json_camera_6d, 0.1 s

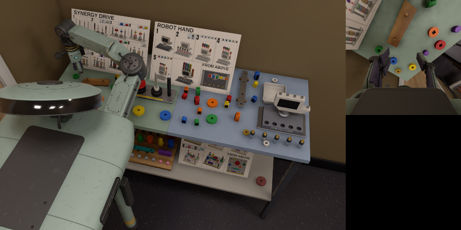R -452 -213 1506, 1 62 79, 43 71 -56, 67. Base. Camera 1175, 0 -61 -79
{"arm": {"position": [-0.452, -0.213, 1.506], "rotation": [0.901, -0.346, 0.261, 0.434, 0.705, -0.561], "gripper": 0.067}, "base": [0.000, 0.000, 0.000]}

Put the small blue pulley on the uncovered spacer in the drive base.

{"arm": {"position": [-0.503, -0.207, 1.521], "rotation": [0.901, -0.345, 0.264, 0.434, 0.709, -0.555], "gripper": 0.067}, "base": [0.000, 0.000, 0.000]}
